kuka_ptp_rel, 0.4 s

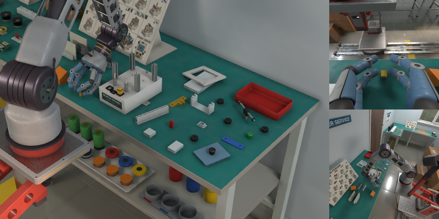R joints -18 49 107 15 72 -83, 616 169 37, -76 1 -65, 1 100 0, 25, tips 18 -21 147, 18 20 146, -18 21 147, -18 -21 146. Torso joints 355. Base. Camera -389 -1053 1100, 62 51 -59, 64 -76 2

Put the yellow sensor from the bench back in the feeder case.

PTP_REL {A1 -1.66, A2 -7.23, A3 8.98, A4 -0.55, A5 -15.07, A6 1.02}
GRIP(25.5)
